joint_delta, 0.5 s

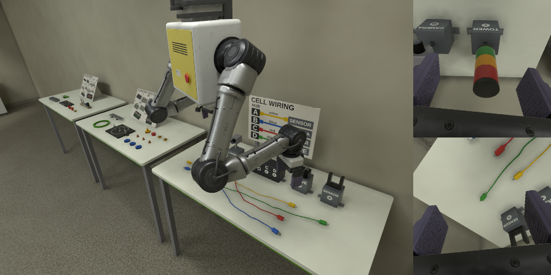R joints -36 12 15 138 19 -102 11, 181 -338 298, 3 -1 -100, 21 98 0, 94. L joints -36 13 15 138 19 -102 11, 181 336 297, 3 0 -100, -20 98 -1, 94. Torso joints 737. Base. Camera -396 -879 876, 36 81 -47, 90 -44 -6

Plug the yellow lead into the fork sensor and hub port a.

R499500501501501501500500 L500500499500499499500500 B529425629
